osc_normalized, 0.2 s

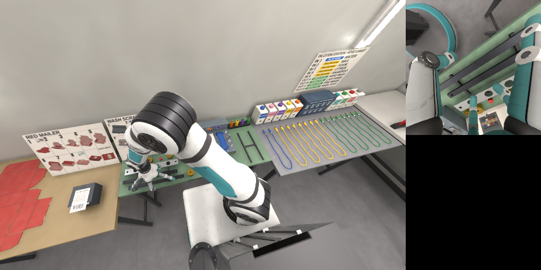R 330 385 78, 0 0 -100, 100 -1 0, 94, tips 0 -61 147, 113 -36 129, 30 42 146, -31 42 147, -113 -37 129. Base. Head -14 54. Camera 12 172 872, 56 -15 -81, -25 -97 0

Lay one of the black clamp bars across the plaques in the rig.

[0.004, 0.002, -0.031, 0.000, 0.000, 0.000, 0.05, 0.000, 0.032, 0.000, 0.000, 0.000, 0.000, -0.025, -0.029, 0.000, 0.026, -0.036, 0.000, 0.000, 0.000, 0.000, 0.000, 0.000, 0.000, 0.000, 0.000]
